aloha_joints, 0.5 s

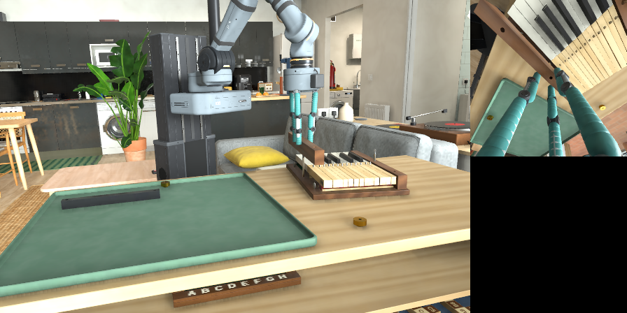R joints 24 -24 33 110 -12 44 31, 560 -61 132, 0 0 -100, 66 75 0, 36. Torso joints 791. Base. Camera 1149 -894 303, -71 68 -21, 70 72 -4
[0.413, -0.420, 0.572, 1.912, -0.202, 0.763, 0.533, 0.28, 0.791, 0.000, 0.000, 0.000]

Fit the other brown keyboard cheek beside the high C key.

[0.418, -0.421, 0.582, 1.920, -0.195, 0.740, 0.535, 0.21, 0.791, 0.000, 0.000, 0.000]
